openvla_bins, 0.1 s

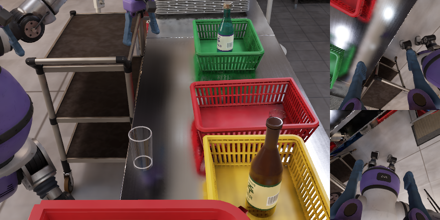R -393 -119 843, 4 81 58, -73 42 -54, 100. L -72 -230 1120, 4 81 58, -72 42 -55, 100. Camera 699, -4 -81 -58

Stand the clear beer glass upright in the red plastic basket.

128 128 128 128 128 128 255 128 128 128 128 128 128 255
